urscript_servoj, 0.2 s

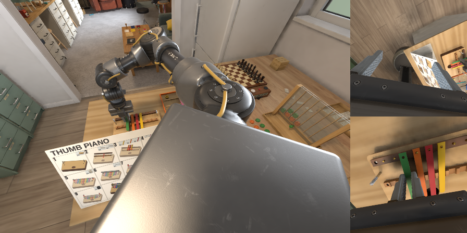R joints 87 46 -109 93 -68 -3 8, 516 -371 863, 0 0 -100, -78 -62 0, 13. L joints 128 -11 -143 43 -83 68 129, 625 108 1249, 0 0 -100, 0 -100 0, 110. Torso joints 779. Head -66 52. Camera 82 -69 1468, 25 -56 -79, -91 -41 0
servoj([1.5103, 0.8061, -1.9095, 1.6218, -1.1920, -0.0600, 0.1389]) # right
rq_move(225) # right
servoj([2.2282, -0.1938, -2.5022, 0.7530, -1.4525, 1.1802, 2.2525]) # left
rq_move(0) # left
set_torso([0.779])
set_head([-1.1529, 0.9062])

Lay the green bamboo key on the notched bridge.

servoj([1.5023, 0.8083, -1.9095, 1.6205, -1.1825, -0.0670, 0.1365]) # right
rq_move(255) # right
set_head([-1.1510, 0.9063])
